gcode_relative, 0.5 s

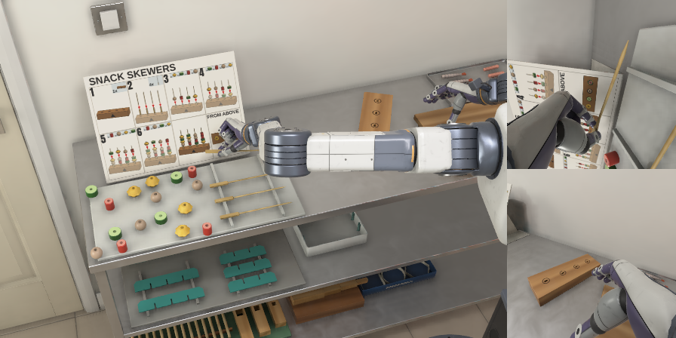R 467 117 153, -2 48 -88, 95 28 14, 96, tips 15 -12 123, 21 106 124, 4 106 125, -13 107 122, -28 104 102. L 428 717 73, -1 70 -71, -100 -1 0, 0, tips 15 -37 124, 16 -57 126, 6 -45 62, -10 -43 56, -22 -42 51. Base. Camera -885 645 1261, 72 -1 -69, -2 -100 -1

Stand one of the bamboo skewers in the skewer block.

T2 G91 G1 X2.0 Y-7.9 Z5.1 A-1.1 B-0.3 C0.0 S0.0
